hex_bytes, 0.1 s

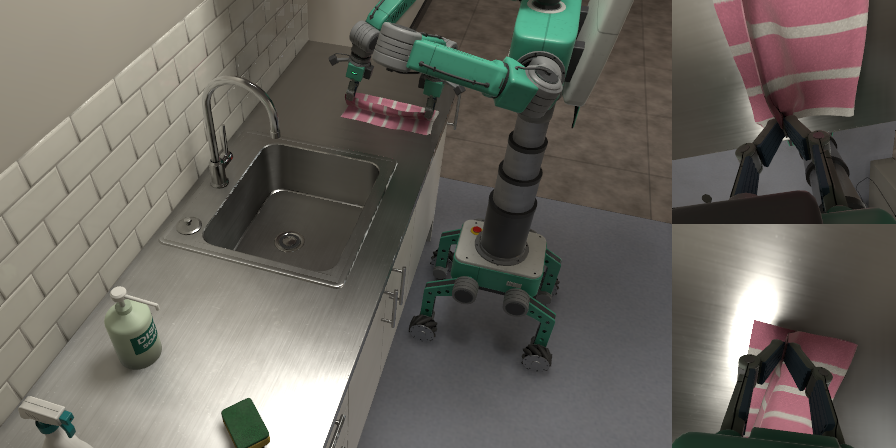R 42 1067 1735, -19 98 7, 32 0 95, 3. L 286 1071 1638, -6 100 2, 32 0 95, 4. Base. Camera 1124, 0 69 73, 100 1 0

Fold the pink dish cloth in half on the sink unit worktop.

800800800800800800FFF8017F9801800800800FFF800800800
